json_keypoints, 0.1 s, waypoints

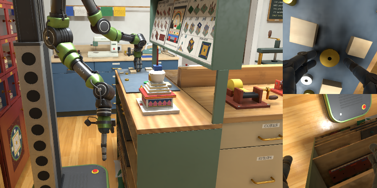R 229 -387 745, 8 20 -98, 19 96 21, 126, tips 0 -88 137, 12 87 138, -12 87 138. L 508 529 894, 0 0 -100, -17 99 0, 58, tips 0 38 145, 12 -37 146, -12 -37 146. Base. Camera 202 -1360 1277, 17 94 -30, 98 -18 1
{"right": {"points": [219.0, -410.4, 862.2, 214.6, -456.9, 729.7, 242.8, -316.8, 760.2], "thumb": [0.0, -88.2, 137.0], "index": [11.5, 87.2, 138.4], "middle": [-11.5, 87.0, 138.0]}, "left": {"points": [507.6, 528.9, 1013.5, 501.1, 567.3, 893.5, 514.4, 490.4, 893.5], "thumb": [0.0, 38.2, 145.1], "index": [11.5, -36.9, 146.3], "middle": [-11.5, -37.0, 146.3]}, "base": [0.0, 0.0, 0.000]}

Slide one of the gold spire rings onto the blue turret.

{"right": {"points": [219.0, -411.0, 861.9, 214.5, -457.5, 729.4, 242.7, -317.4, 759.9], "index": [11.5, 87.5, 138.2]}, "left": {"points": [507.9, 529.6, 1005.5, 501.7, 563.2, 885.4, 513.6, 495.4, 885.6], "thumb": [0.0, 34.6, 145.1], "index": [11.5, -33.2, 146.3], "middle": [-11.5, -33.3, 146.3]}, "base": [0.0, -0.3, 0.000]}
